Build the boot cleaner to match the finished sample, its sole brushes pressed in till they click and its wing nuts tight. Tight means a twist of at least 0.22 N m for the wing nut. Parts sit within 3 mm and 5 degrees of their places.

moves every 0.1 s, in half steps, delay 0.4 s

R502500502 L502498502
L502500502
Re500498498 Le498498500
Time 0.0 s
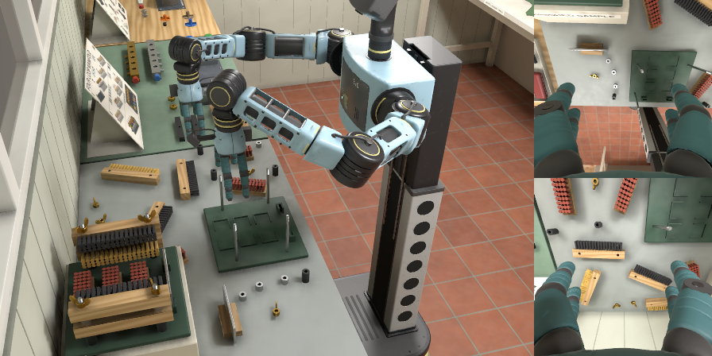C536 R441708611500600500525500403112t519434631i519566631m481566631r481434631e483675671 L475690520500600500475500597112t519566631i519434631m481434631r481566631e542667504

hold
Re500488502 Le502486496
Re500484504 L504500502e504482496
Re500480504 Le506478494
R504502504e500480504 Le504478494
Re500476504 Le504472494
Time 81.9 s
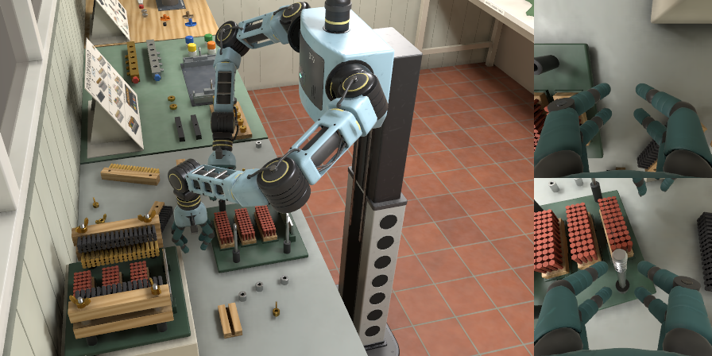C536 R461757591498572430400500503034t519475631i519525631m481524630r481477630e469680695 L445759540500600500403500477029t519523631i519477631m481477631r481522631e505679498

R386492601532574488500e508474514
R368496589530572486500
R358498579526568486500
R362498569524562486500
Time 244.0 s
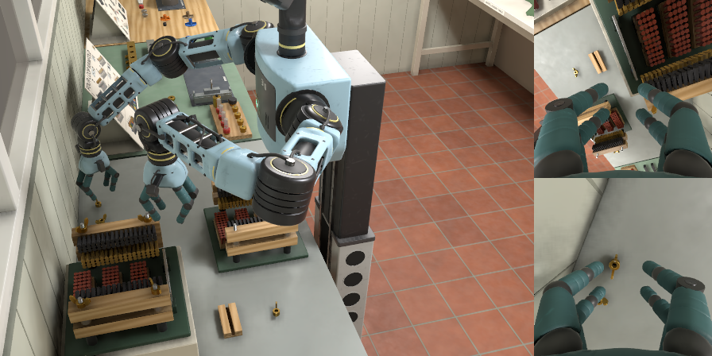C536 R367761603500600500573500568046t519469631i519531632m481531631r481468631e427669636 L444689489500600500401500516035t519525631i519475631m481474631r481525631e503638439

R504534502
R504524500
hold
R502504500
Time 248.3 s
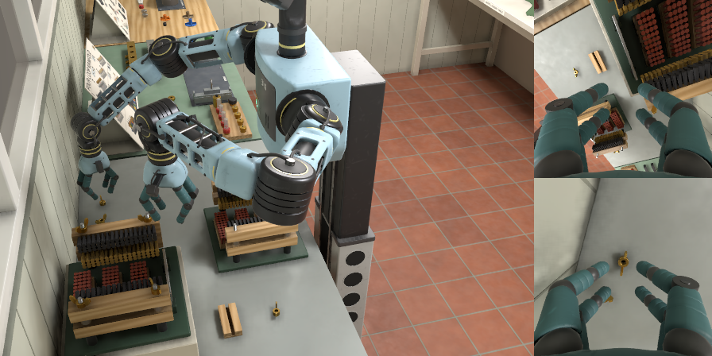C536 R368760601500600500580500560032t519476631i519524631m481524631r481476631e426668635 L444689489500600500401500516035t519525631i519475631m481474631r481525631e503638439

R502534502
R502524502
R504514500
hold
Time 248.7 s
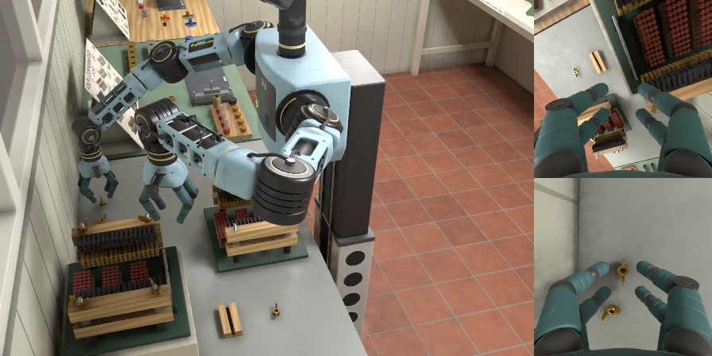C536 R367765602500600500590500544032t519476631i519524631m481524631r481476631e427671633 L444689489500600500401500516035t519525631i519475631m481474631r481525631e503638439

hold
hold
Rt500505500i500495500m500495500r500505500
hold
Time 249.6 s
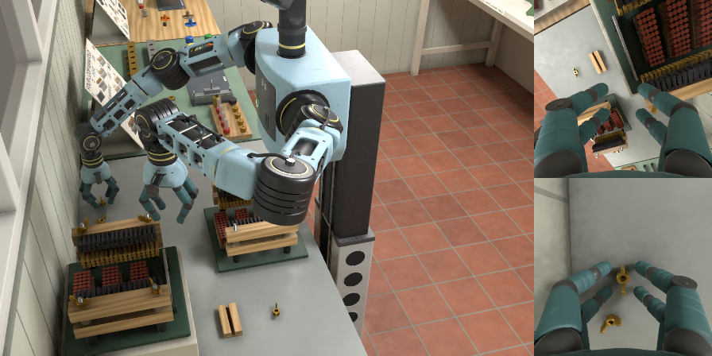C536 R367770602500600500590500543025t519479631i519521631m481521631r481479631e427675630 L444689489500600500401500516035t519525631i519475631m481474631r481525631e503638439

Rt500505500i500495500m500495500r500505500
Rt500505500i500495500m500495500r500505500
Rt500505500i500495500m500495500r500505500
Rt500505500i500495500m500495500r500505500
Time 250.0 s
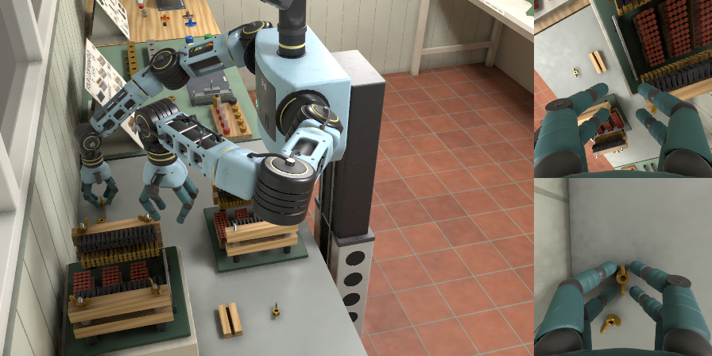C536 R367770602500600500590500543014t519485631i519515631m481515631r481485631e427675630 L444689489500600500401500516035t519525631i519475631m481474631r481525631e503638439

Rt500501500i500499500m500495500r500505500
Rt500505498i500493497m500493497r500507497
Rt500513493i500480489m500481489r500519489
Rt500520488i500470480m500471480r500530480
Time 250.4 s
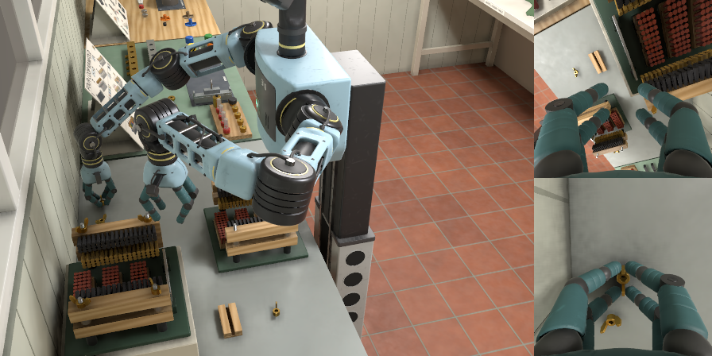C536 R367770602500600500590500543002t519491631i519510631m481510631r481490631e427675630 L444689489500600500401500516035t519525631i519475631m481474631r481525631e503638439

Rt500521487i500468478m500469478r500531478
hold
R502490502
R502482502
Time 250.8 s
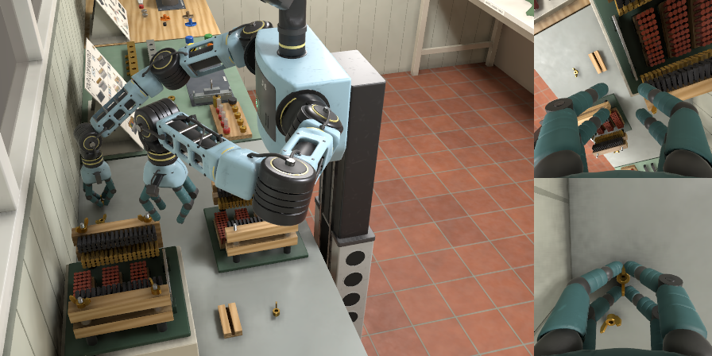C536 R367770602500600500590500543000t519493631i519508631m481508631r481492631e427675630 L444689489500600500401500516035t519525631i519475631m481474631r481525631e503638439

R502466502
R504452500
R504444500
R504444500
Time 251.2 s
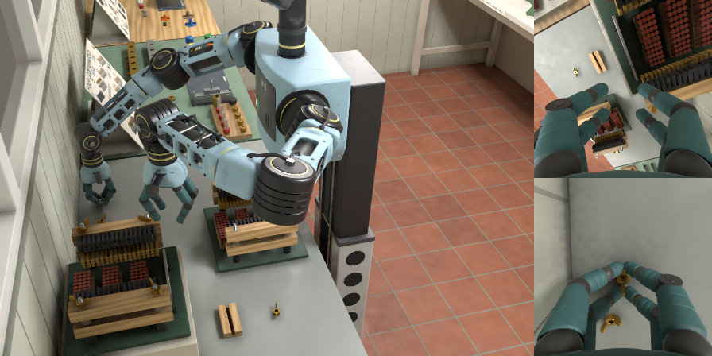C536 R367769602500600500590500543000t519494630i519508630m481507631r481493631e427675630 L444689489500600500401500516035t519525631i519475631m481474631r481525631e503638439

R504460502
hold
hold
R502498500
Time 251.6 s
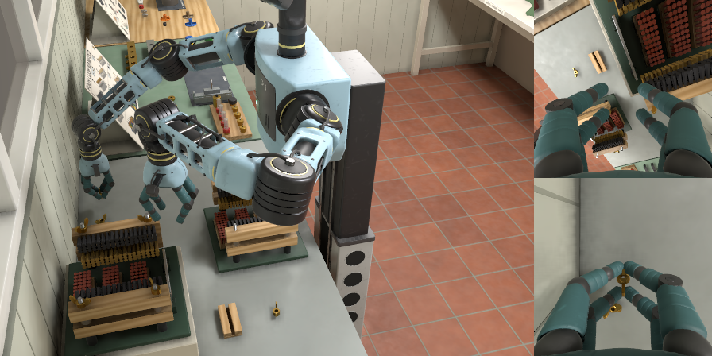C536 R367762602499600500590500543000t519494630i519508630m481507631r481493631e427670634 L444689489500600500401500516035t519525631i519475631m481474631r481525631e503638439

hold
hold
R520484488500502500500
R542466472500504500500e500468524
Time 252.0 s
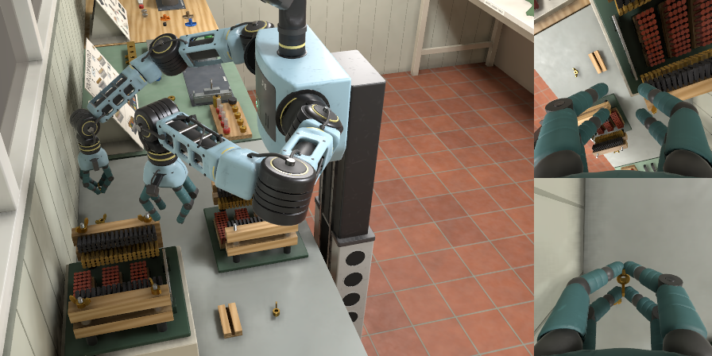C536 R367758603500600500591500543000t519494630i519508630m481507631r481493631e427667637 L444689489500600500401500516035t519525631i519475631m481474631r481525631e503638439

R572452448500506500500e500452530
R598446428500506500500
R620448415500506500500
R630450409500506498500
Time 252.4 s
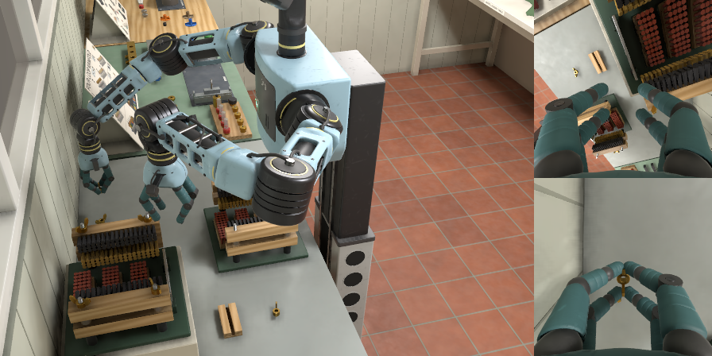C536 R369757601500600500591500542000t519494630i519508630m481507631r481493631e427667637 L444689489500600500401500516035t519525631i519475631m481474631r481525631e503638439

R634454407500506498500
R634456407500506498500
R636458409500506498500
R636460409498506498500
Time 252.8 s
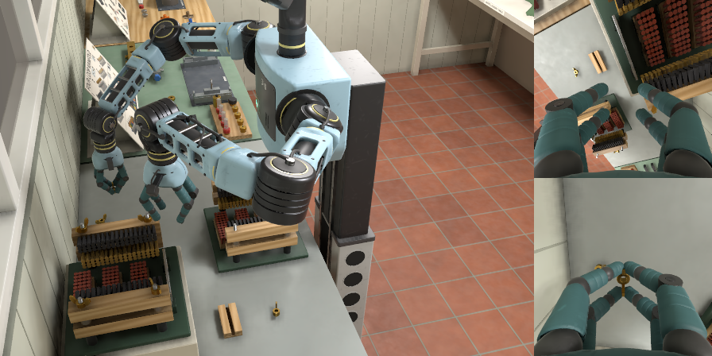C536 R385749590499600500592501539000t519494630i519508630m481507631r481493631e427659643 L444689489500600500401500516035t519525631i519475631m481474631r481525631e503638439

R638462409498506498500e482484444
R638464409500506498500
R640466409500506498500
R640468409500506498500
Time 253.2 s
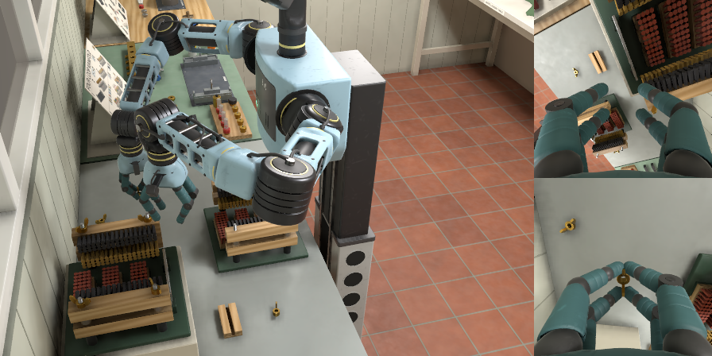C536 R407742574499600501593501536000t519494630i519508630m481507631r481493631e426654641 L444689489500600500401500516035t519525631i519475631m481474631r481525631e503638440

R642470409498506498500
R642472411498506498500
R644474413498508498500
R642478415500508498500
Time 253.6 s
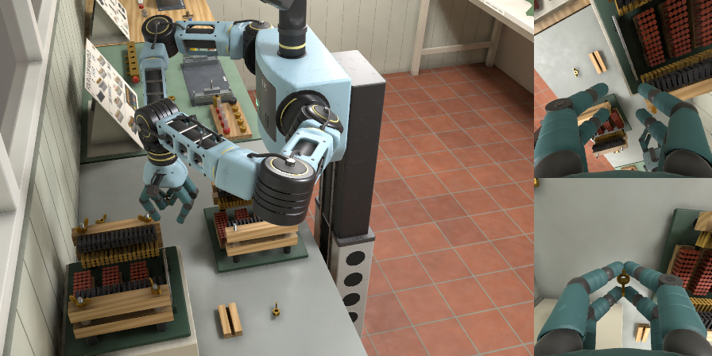C536 R430736559499600501595501532000t519494630i519508630m481507631r481493631e423652631 L444689489500600500401500516035t519525631i519475631m481474631r481525631e503638440

R632484423500508498500e529510374
R616490433498506498500t500519489m500469478
R590500450498506498500
R564508468
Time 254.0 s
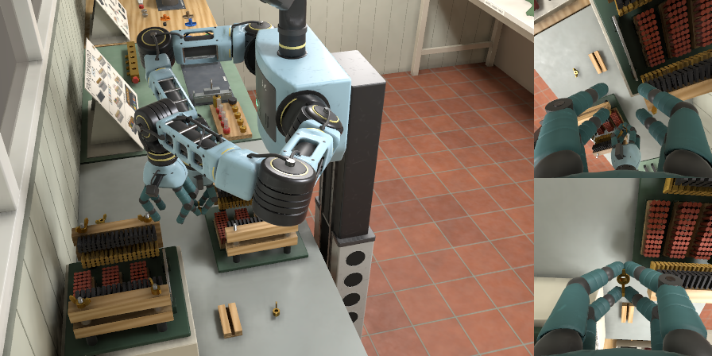C536 R454731543499600501596501528000t519494630i519508630m481507631r481493630e423653612 L444689489500600500401500516035t519525631i519475631m481474631r481525631e503638440

R536508484
R516504494498502500500
hold
R502500502
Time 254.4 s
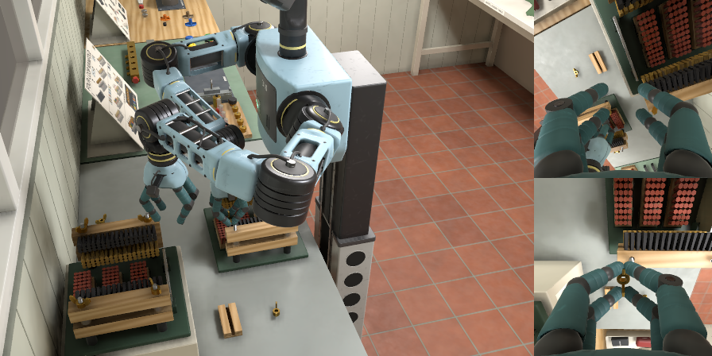C536 R472730532499600501597501525000t519494630i519508630m481507631r481493631e428654592 L445689488500600500401500516035t519525631i519475631m481474631r481525631e503638440

hold
hold
hold
hold
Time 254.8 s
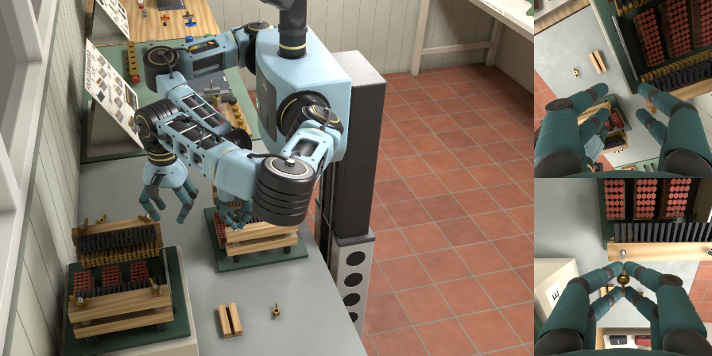C536 R475731531499600500597500523000t519494630i519508630m481507631r481493631e430656588 L444689489500600500401500516035t519525631i519475631m481474631r481525631e503638440

R500500504
hold
hold
R502500504
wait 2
R496502524500500498500
R492504542500500494500
R490508540
R494512526
R500518510
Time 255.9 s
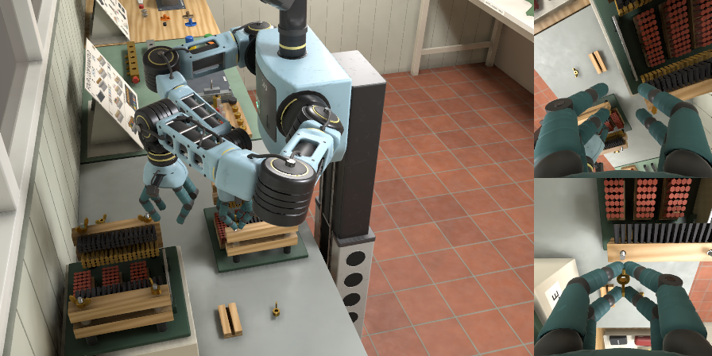C536 R475731531499600500597500524000t519494630i519508630m481507631r481493631e430656588 L444689489500600500401500516035t519525631i519475631m481474631r481525631e503638440

R502520504
R502516502
hold
hold
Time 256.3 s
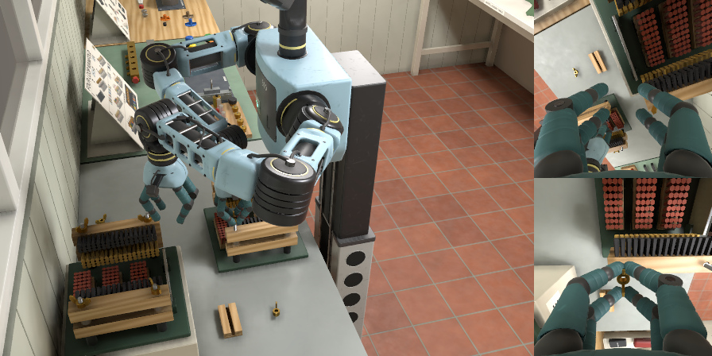C536 R473732536502600500597498524000t519494630i519508630m481507631r481493631e427656594 L444689489500600500401500516035t519525631i519475631m481474631r481525631e503638440

hold
hold
hold
R502504502
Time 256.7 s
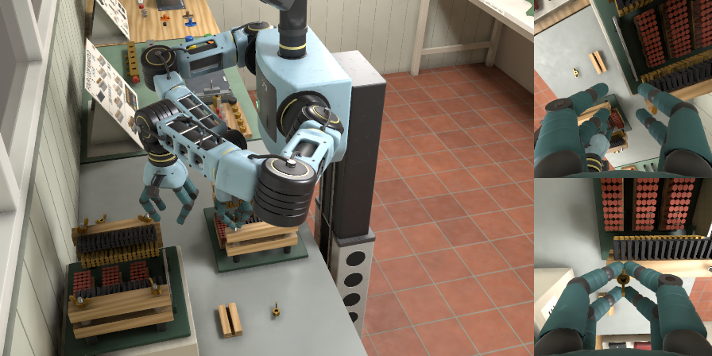C536 R474735536502600501597498524000t519494630i519508630m481507631r481493630e428658594 L445689488500600500401500516035t519525631i519475631m481474631r481525631e503638440

R502508502
R502512502
R502512502
R502510502
hold
